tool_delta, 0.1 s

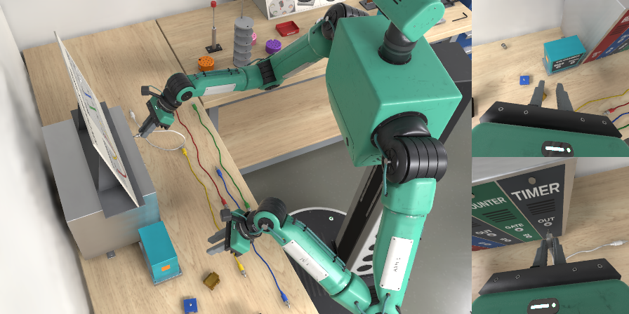R -261 1205 1036, -61 75 -27, -40 1 92, 13. L -19 1155 597, -68 73 -3, 5 8 100, 25. Base. Camera 1327, 3 79 61, 100 -4 0

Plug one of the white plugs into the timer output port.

R507500505500500500487 L500500500 B500500500
